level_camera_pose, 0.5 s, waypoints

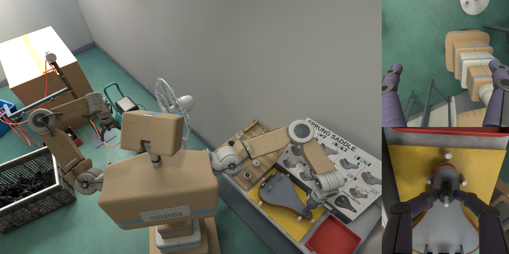R 473 1109 382, 0 100 0, -76 0 -64, 16, tips 0 -15 146, 0 18 146. L -454 939 719, 0 100 0, 99 0 13, 126, tips 0 75 146, 0 -74 147. Base. Camera 1203, -5 77 63, 100 7 0
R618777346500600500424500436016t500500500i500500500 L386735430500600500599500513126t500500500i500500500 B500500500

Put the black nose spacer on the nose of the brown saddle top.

R618777346500600500424500436120t500447503i500554502 L387735430500600500599500513126
